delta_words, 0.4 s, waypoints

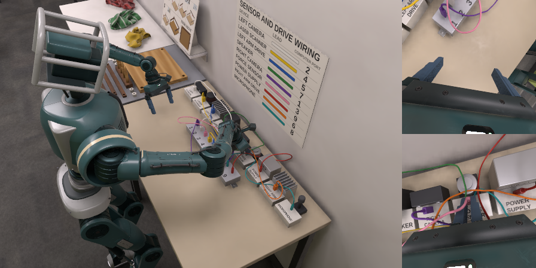R 200 1100 1033, 47 85 24, 45 0 -89, 9. L -187 1025 1250, 26 91 -31, -63 -9 -77, 110. Base. Camera 1167, 0 70 72, 100 0 0

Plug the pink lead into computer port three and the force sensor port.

R left 2 down 4 near 1 tipnear 1 tipleft 1 close 9 L right 1 down 1 tipaway 0 B500500500
